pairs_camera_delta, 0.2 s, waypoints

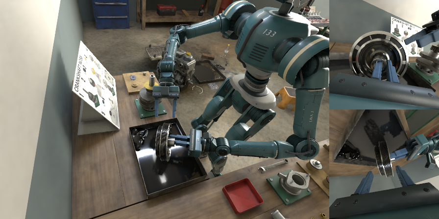R 3 21 750, -5 100 -8, 99 3 -16, 64. L 32 128 744, -99 -13 8, 15 -70 70, 13. Base. Camera 699, 11 -71 -70

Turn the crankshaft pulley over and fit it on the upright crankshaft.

R: position x=+0 y=+28 z=-1 rotation rx=+0.4 ry=+0.0 rz=+0.6 | L: position x=+0 y=+7 z=+2 rotation rx=-0.9 ry=+0.2 rz=-1.1 grip=-13 | base forward=+0 left=+0 turn_left=+0.0
